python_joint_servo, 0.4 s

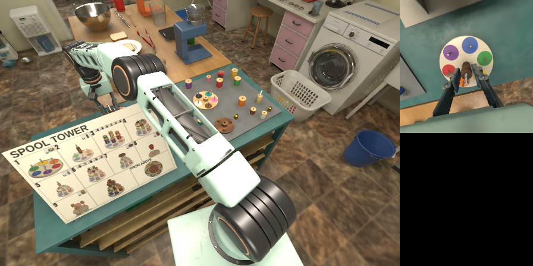R joints -22 70 18 40 -18 72 -157, 639 322 81, -1 0 -100, -19 98 0, 35. Torso joints 430. Base. Head -18 54. Camera -11 113 696, 56 -18 -81, -30 -95 0
arm.servo_j([-0.377, 1.218, 0.322, 0.701, -0.313, 1.260, -2.738])
arm.gripper.move(0.035)
torso.move(0.430)
base.move(0.000, 0.000, 0.000)
head.move(-0.306, 0.949)

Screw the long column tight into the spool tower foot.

arm.servo_j([-0.343, 1.235, 0.433, 0.704, -0.425, 1.268, -3.000])
torso.move(0.432)
